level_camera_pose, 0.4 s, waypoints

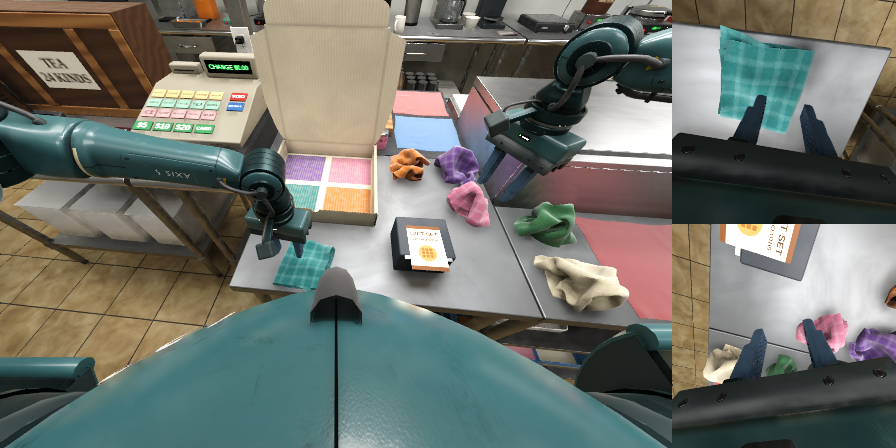R 306 293 321, 0 100 0, -42 0 91, 44. L -106 426 261, 0 100 0, -97 1 22, 42. Base. Head 0 52. Camera 496, 0 79 62, 100 0 0
R577573330500600500458500591044 L474607315500600500403501522042 B500500500 E500500

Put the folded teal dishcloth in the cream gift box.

L470613316506600498403507524042 E499500
